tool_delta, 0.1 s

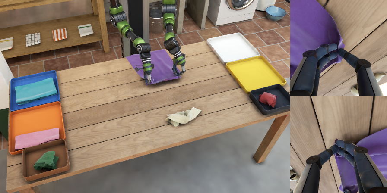R 15 1334 1348, 5 99 -13, -26 14 96, 0, tips 0 -9 146, 12 4 148, -12 4 147. L 236 1333 1421, 5 99 -13, 81 -11 -58, 0, tips 0 7 145, 12 -12 146, -12 -10 147. Base. Camera 1393, 0 74 67, 100 0 0

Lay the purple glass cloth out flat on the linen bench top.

R501486521494501494500t500511495i500491496m500492497 L493512520505504490499t500492497i500504499m500508497 B500500500
